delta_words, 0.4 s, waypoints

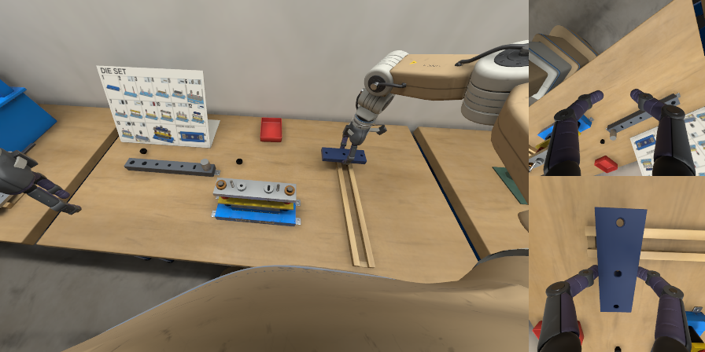R 303 517 441, 0 100 1, -10 1 -100, 49, tips 0 -32 145, 0 34 146. L -442 361 171, 0 100 0, -81 0 59, 40, tips 0 28 146, 0 -28 147. Base. Head -9 56. Camera 597, 0 83 55, 100 0 0

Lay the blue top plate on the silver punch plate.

R left 134 up 76 near 76 tipaway 0 close 15t500533486i500451477 L left 1 down 1 tipaway 0t500500500i500500500 B500500500
